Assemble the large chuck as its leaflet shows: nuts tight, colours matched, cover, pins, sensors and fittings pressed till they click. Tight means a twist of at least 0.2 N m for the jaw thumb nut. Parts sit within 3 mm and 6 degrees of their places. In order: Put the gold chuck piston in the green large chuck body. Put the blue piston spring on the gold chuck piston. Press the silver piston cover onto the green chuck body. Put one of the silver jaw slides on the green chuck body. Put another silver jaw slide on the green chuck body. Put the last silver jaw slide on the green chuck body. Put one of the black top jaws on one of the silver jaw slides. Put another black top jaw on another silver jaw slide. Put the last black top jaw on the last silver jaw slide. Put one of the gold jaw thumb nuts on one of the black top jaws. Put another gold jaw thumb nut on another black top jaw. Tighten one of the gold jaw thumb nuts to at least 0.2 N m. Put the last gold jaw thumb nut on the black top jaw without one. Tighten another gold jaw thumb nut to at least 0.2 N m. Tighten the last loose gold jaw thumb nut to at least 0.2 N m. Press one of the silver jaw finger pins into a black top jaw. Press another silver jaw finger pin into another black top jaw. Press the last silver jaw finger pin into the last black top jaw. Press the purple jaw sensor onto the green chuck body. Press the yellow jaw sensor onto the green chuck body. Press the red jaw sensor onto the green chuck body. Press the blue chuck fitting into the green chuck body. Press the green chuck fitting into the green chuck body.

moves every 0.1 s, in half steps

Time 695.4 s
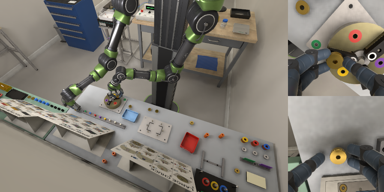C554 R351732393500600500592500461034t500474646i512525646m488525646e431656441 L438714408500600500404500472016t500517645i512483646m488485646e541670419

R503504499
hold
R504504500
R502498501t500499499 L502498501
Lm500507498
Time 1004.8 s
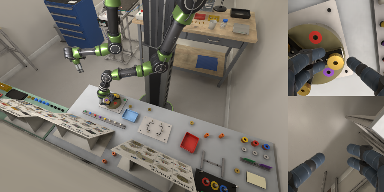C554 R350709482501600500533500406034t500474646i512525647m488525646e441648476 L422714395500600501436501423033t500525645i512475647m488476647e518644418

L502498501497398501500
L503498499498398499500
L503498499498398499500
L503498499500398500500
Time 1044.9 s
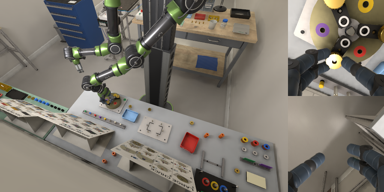C554 R350709482501600500533500406034t500474646i512525647m488525646e441648476 L422715395499600500600501502015t500516644i512483646m488484646e482622409

L504498502500524500500
L504498500500524500500
L504498500498524499500
L504498500498522499500
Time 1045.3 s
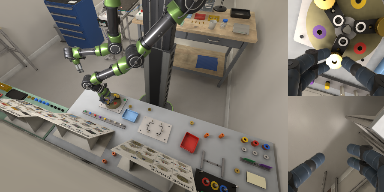C554 R350709482501600500533500406034t500474646i512525647m488525646e441648476 L422715395500600500599500488015t500516644i512483646m488485646e482623410

L504498500500524500500
L506498501500524500500
L506498501500524500500
L505498503499524502500
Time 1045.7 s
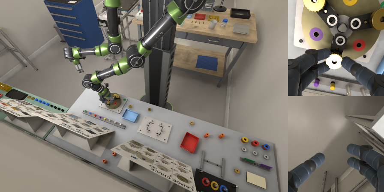C554 R350709482501600500533500406034t500474646i512525647m488525646e441648476 L422715395500600500597500475015t500516644i512483646m488484646e483624411

L504498502499524502500
L504498502500524500500
L504498500500524500500
L504498502500524500500
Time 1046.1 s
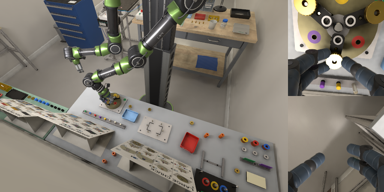C554 R350709482501600500533500406034t500474646i512525647m488525646e441648476 L422715395499600500592501462015t500516644i512484646m488484646e485626412

L504498502500524500500
L504498502500524500500
L504498502500524500500
L504498500498524499500
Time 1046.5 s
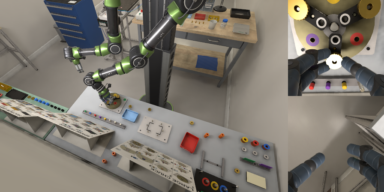C554 R350709482501600500533500406034t500474646i512525647m488525646e441648476 L422715395500600501586501449015t500516644i512484646m488485646e487627414

L504498500498524499500
L504498500500524500500
L504498500500524500500
L504498500500524500500
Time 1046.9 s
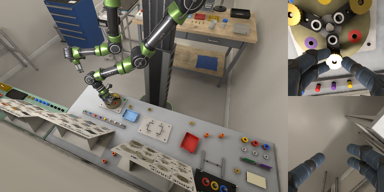C554 R350709482501600500533500406034t500474646i512525647m488525646e441648476 L422715395500600501579500438015t500516644i512484646m488485646e489629415

L504498500499524502500
L504498500499524502500
L504498500499524502500
L504498500500524500500
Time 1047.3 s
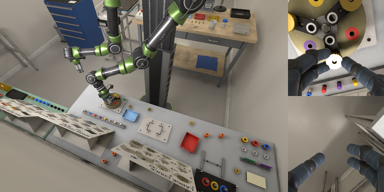C554 R350709482501600500533500406034t500474646i512525647m488525646e441648476 L422715395499600500569501428015t500516644i512484646m488485646e492631416

L504498502500524500500
L504498502500524500500
L504498502498524499500
L504498500498524499500
